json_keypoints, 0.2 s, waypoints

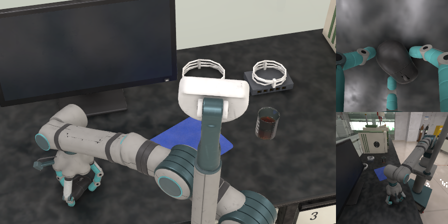R 51 688 875, -12 -3 -99, 91 39 -12, 77, tips 0 -47 179, 42 25 179, -43 25 179. Camera -666 -102 2312, 58 37 -73, 53 -85 0
{"arm": {"points": [65.4, 691.0, 994.5, 6.2, 668.9, 881.4, 95.1, 706.5, 869.4], "thumb": [0.0, -46.8, 179.0], "index": [42.4, 24.7, 178.7], "middle": [-42.8, 24.8, 178.6]}}

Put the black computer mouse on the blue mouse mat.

{"arm": {"points": [65.5, 691.0, 994.4, 9.9, 670.5, 880.9, 91.6, 705.0, 869.8], "thumb": [0.0, -45.2, 179.0], "index": [38.0, 21.5, 178.7], "middle": [-38.3, 22.5, 178.6]}}
